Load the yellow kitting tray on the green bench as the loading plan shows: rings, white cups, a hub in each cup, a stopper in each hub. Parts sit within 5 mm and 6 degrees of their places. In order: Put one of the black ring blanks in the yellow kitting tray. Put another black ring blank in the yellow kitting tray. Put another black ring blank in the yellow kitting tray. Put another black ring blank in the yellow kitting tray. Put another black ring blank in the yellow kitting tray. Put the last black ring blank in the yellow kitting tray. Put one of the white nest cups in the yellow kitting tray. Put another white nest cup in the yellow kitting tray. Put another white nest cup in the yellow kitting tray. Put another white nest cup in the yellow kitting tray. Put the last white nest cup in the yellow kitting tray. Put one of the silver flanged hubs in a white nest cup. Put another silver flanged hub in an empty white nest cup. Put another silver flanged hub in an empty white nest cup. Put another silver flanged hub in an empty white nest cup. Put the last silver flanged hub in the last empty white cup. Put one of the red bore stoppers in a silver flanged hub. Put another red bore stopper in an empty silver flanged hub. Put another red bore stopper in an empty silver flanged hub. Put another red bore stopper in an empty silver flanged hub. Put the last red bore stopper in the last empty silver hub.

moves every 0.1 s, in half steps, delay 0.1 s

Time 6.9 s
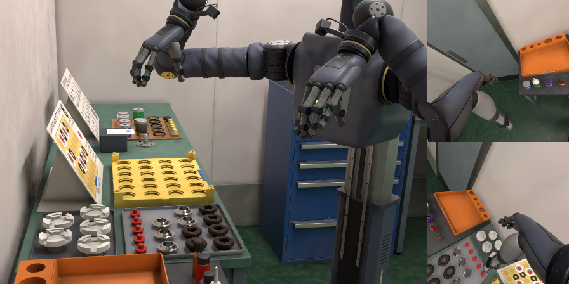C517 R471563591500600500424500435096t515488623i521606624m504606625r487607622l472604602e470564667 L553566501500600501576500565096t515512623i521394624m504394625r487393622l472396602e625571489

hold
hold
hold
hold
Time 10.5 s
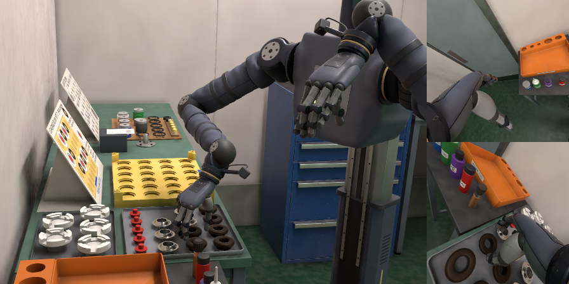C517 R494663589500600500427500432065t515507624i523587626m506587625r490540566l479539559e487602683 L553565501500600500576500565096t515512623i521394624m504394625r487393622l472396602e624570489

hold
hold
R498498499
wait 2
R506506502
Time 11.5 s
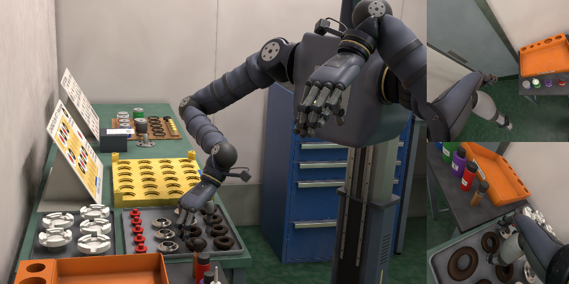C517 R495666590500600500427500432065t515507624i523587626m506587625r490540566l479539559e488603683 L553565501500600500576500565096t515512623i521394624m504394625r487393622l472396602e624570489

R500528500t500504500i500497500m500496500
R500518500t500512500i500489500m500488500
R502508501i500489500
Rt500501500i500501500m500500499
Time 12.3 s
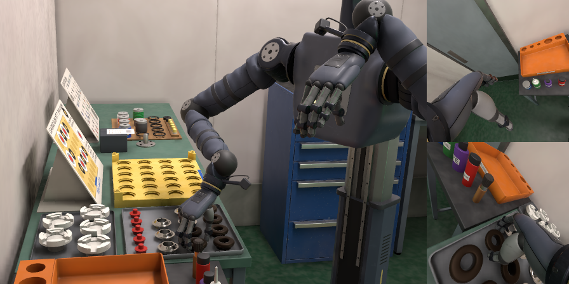C517 R496671590500600500427500432054t515514625i524582626m506582625r490540564l479539557e490605683 L553565501500600500576500565096t515512623i521394624m504394625r487393622l472396602e624570489

R498498499m500490499r500500497l501501498
R498482499t501514498i499492499r500500497l500500498
R498466506500502500500r500500497l500500498
R494460530500504500500r500500497l500500498
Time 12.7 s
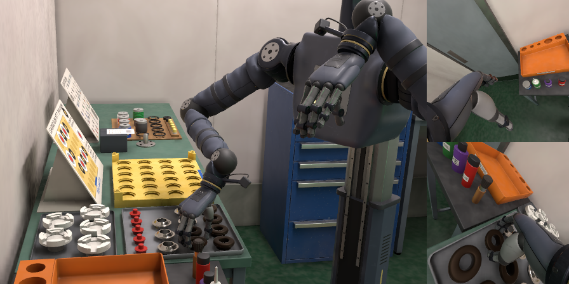C517 R495669590500600500427500432053t516513624i523581625m506581626r490540561l479539555e489604683 L553565501500600500576500565096t515512623i521394624m504394625r487393622l472396602e624571489

R487460559500508500500
R482468586500512500500t500515498m500492498r500501498l500501498
R478478601500514500500e504424581
R476486607500516500500
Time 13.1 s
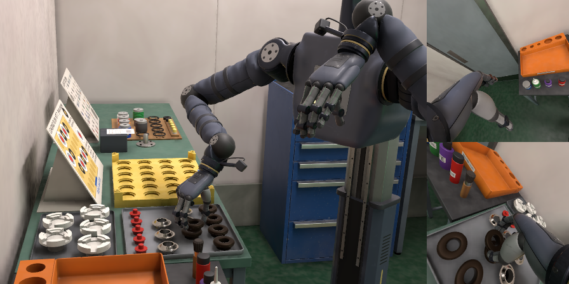C517 R492662604500600500422500437053t516513624i523581625m506580625r491540558l479540552e489596694 L553565501500600500576500565096t515512623i521394624m504394625r487393622l472396602e624570489

R476488607500516500500r499501499l500501499
R479492606501516498500
R479492606501516498500
R476492607500516500500r500502499l500501500
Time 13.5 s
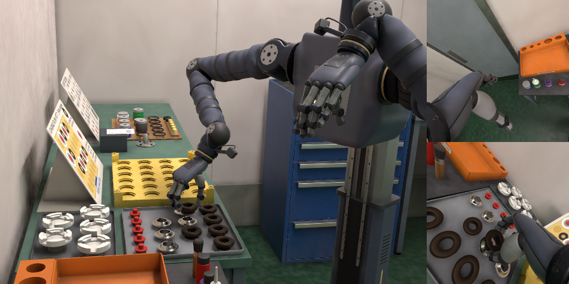C517 R487660628500600500415500447052t516513624i523581625m506580625r490541557l478541551e492576710 L553565501500600500576500565096t515512623i521394624m504394625r487393622l472396602e624571489

R476494607500516500500
R476496607500516500500
R477496609502516501500
R477496609502516501500
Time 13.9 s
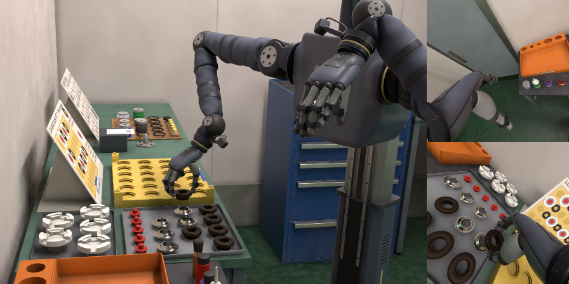C517 R482659652500600500409500458052t516513624i523581625m506580625r490543556l478542551e497555718 L553565501500600500576500565096t515512623i521394624m504394625r487393622l472396602e624571489

R476496607500516500500
R476496607500516500500
R476496607501516498500
R476498607501516498500
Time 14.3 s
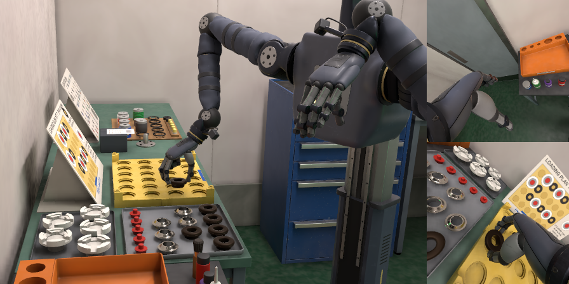C517 R477658676500600500405500469052t516513624i523581625m506580625r490543556l478542551e502540719 L553565501500600500576500565096t515512623i521394624m504394625r487393622l472396602e624571489

R477498609502516501500
R477498609501516503500
R476498607500516500500e528492516
R476498607500516500500e540500525
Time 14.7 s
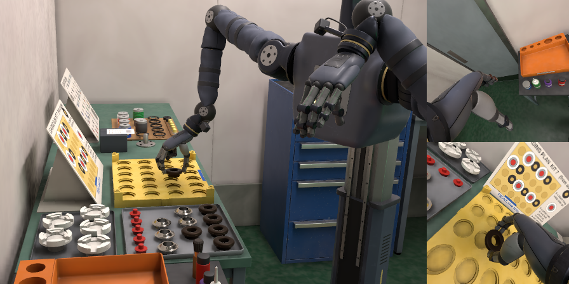C517 R472658699500600500402500480052t516513624i523581625m506580625r490543556l478542551e507534721 L553565501500600500576500565096t515512623i521394624m504394625r487393622l472396602e624571489

R477500605500516500500e553512534
R481500596500514500500t499515498e557520536
R483498584502512501500e561526536
R482498577502512501500e575538539
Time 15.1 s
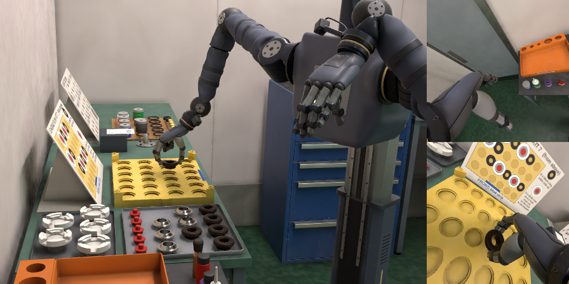C517 R467658721500600500400500491052t515513624i523581625m506580625r490543556l478542551e517536728 L553565501500600500576500565096t515512623i521394624m504394625r487393622l472396602e624570489

R482500577502510501500
R481500579499512502500
R481502583499512502500e585582526
R482506588500514500500e557578514
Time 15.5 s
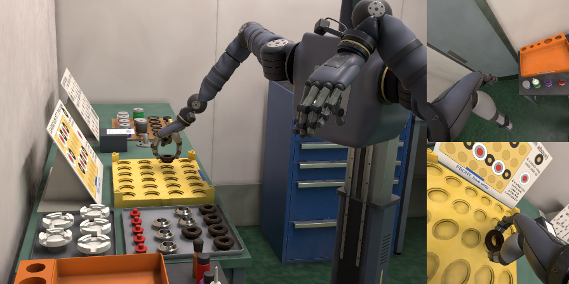C517 R463659739500600500400500500052t514513624i523580625m506580625r490543556l478542551e535547736 L553565501500600500576500565096t515512623i521394624m504394625r487393622l472396602e624571489

R481506579500512500500e524564503
R483508564502510501500e509550499
R488506540e501534498
R495502517e494514500
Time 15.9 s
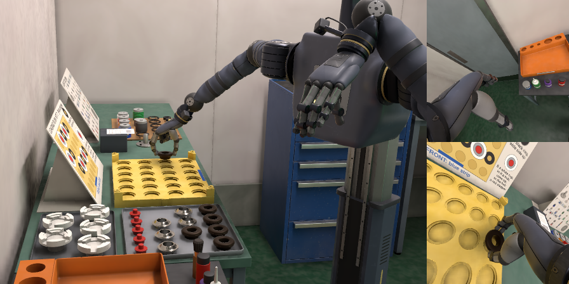C517 R460661755501600500400501508052t514513624i523580625m506581625r490543556l478542551e544563738 L553565501500600500576500565096t515512623i521394624m504394625r487393622l472396602e624570489

Re496500500
hold
hold
R501508498
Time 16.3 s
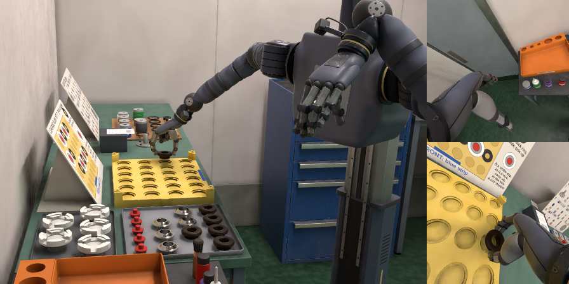C517 R460662756500600501400500508052t514513624i523580625m506581625r490543556l478542551e543565738 L553565501500600500576500565096t515512623i521394624m504394625r487393622l472396602e624570489

R502518496499500502500
R501520498
R501518498
R500512500t502515498
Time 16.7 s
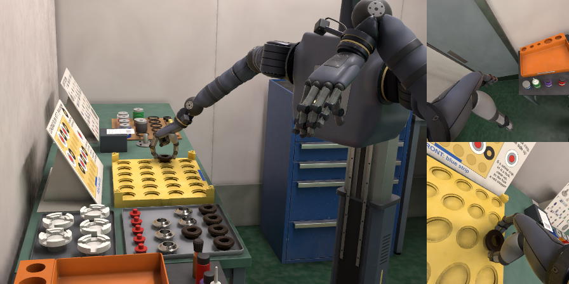C517 R460666756500600500400500508052t514513624i523580625m506581625r490543556l478542551e544568737 L553565501500600500576500565096t515512623i521394624m504394625r487393622l472396602e624570489

R500508500t501511499i500495500m501494499
Rt500504500i500498500m500498500
Rt499499500i500501500m500501500
R502492501t499498500i499502500m500502500
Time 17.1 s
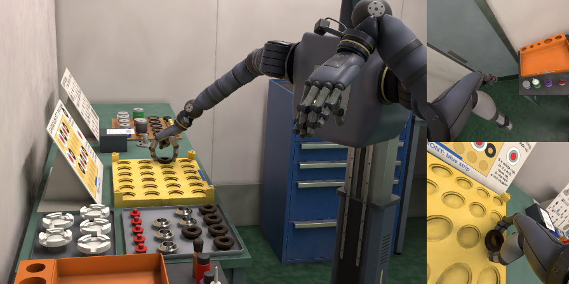C517 R460667756500600500400500508054t515512624i524581625m506581626r490543556l478542551e543570737 L553565501500600500576500565096t515512623i521394624m504394625r487393622l472396602e624570489

R502486501t500497500i499503500m500503500
R501474498t500496500i500504500m500504500
R503466493498498499500r500499502l500499501
R514468467498490499500t500498500r500499504l501498505
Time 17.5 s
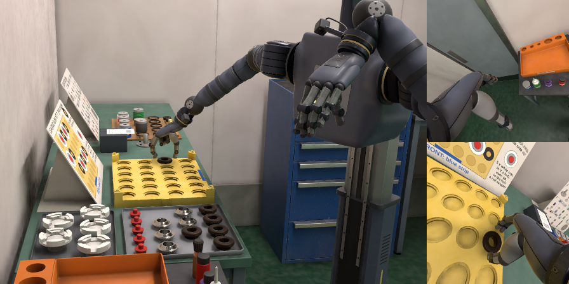C517 R460663756499600500400499508062t514509624i523585625m506585626r490543556l478542551e544567737 L553565501500600500576500565096t515512623i521394624m504394625r487393622l472396602e624570489

R526474435500484500500i500501500m500501500l500499503
R535480415500478500500i500501500r500498506l501499505
R538484405500474500500r500499505l501499504
R539488404500474500500r500499505
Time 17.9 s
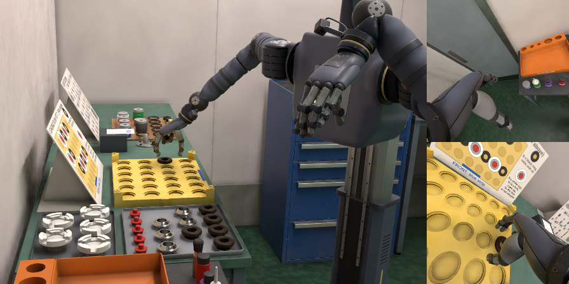C517 R466658741500600500400500495064t514507624i524586625m506586626r490541562l478540556e546556738 L553565501500600500576500565096t515512623i521394624m504394625r487393622l472396602e624570489

R540490402498474499500r500500502l500500502
R540492402498474499500r500500501l500500501
R539492404500474500500r500500501
R539494404500474500500
